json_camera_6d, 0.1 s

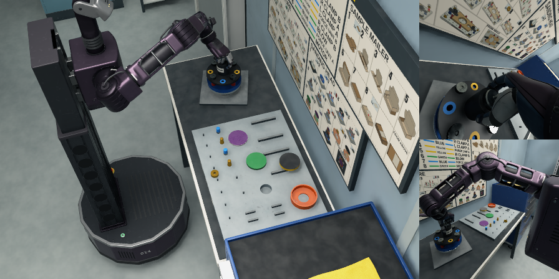R 54 -310 2067, 7 62 78, 79 44 -42, 45, tips 11 10 105, 20 68 105, 5 68 105, -8 35 47, -18 35 43. Base. Camera 1577, -7 -62 -78
{"arm": {"position": [0.054, -0.310, 2.067], "rotation": [0.606, -0.648, 0.462, 0.792, 0.439, -0.423], "gripper": 0.045, "thumb": [0.011, 0.010, 0.105], "index": [0.020, 0.068, 0.105], "middle": [0.005, 0.068, 0.105], "ring": [-0.008, 0.035, 0.047], "little": [-0.018, 0.035, 0.043]}, "base": [0.000, 0.000, 0.000]}

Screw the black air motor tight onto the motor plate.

{"arm": {"position": [0.055, -0.310, 2.067], "rotation": [0.658, -0.617, 0.432, 0.750, 0.483, -0.452], "gripper": 0.030, "thumb": [0.015, 0.035, 0.100], "index": [0.019, 0.055, 0.103], "middle": [0.005, 0.056, 0.103], "ring": [-0.008, 0.035, 0.047], "little": [-0.018, 0.035, 0.043]}, "base": [0.000, 0.000, 0.000]}
